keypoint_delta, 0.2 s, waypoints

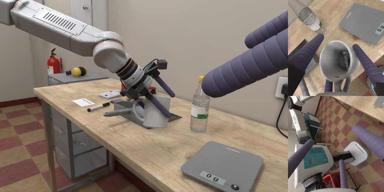R 60 -13 177, -59 57 57, 78 21 59, 116. L 67 219 642, 67 72 18, 16 10 -98, 90. Camera 358, 1 28 96, 100 -3 0

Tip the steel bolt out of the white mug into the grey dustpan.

R500500500 L503497523499497528484518480
